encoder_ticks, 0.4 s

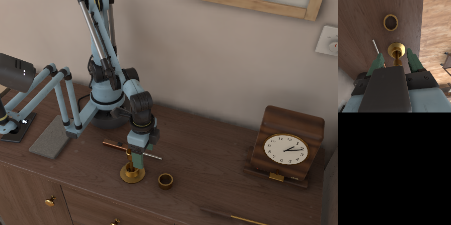R joints 43 2 123 0 90 -43, 230 -217 109, 0 0 -100, 0 -100 0, 66. Camera 515 -838 946, -23 68 -70, 94 34 2
2541,2066,3449,2046,3072,1555,66

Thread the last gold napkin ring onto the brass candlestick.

2467,2289,3587,2048,3071,1630,66
